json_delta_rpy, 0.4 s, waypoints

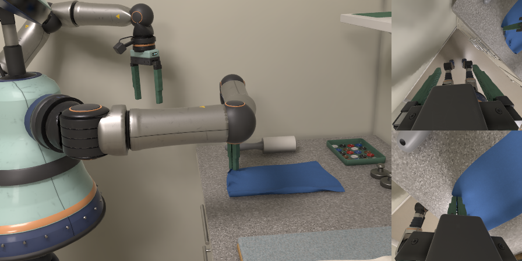R 505 -240 937, 1 1 -100, 0 -100 -1, 2. L 411 -6 1126, 0 0 -100, 0 -100 0, 80. Camera -401 -936 1428, 70 64 -32, 67 -74 -5

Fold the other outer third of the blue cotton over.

{"right": {"position": {"x": 6.0, "y": -18.3, "z": 29.1}, "rotation": {"roll": 2.4, "pitch": -1.7, "yaw": -15.7}, "grip": 0.04}, "left": {"position": {"x": 0.0, "y": -0.1, "z": -0.1}}}
